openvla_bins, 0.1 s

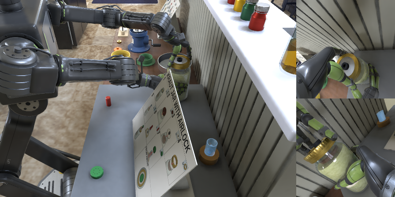R 136 -89 1110, 79 -17 59, 58 52 -63, 96, tips 15 -14 122, 21 108 123, 5 107 125, -12 106 122, -28 102 104. L 142 -170 1047, 0 77 64, -81 38 -45, 96, tips 15 12 123, 24 -106 124, 6 -106 126, -10 -40 66, -21 -39 59. Base. Camera 1540, 0 -77 -64

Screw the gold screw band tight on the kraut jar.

128 128 128 128 128 128 244 128 128 128 128 128 128 128 128 128 128 128 128 128 128 128 128 128 128 128 128 128 241 128 128 128 128 128 128 128 128 128 128 128 128 128 128 128 128 128 128
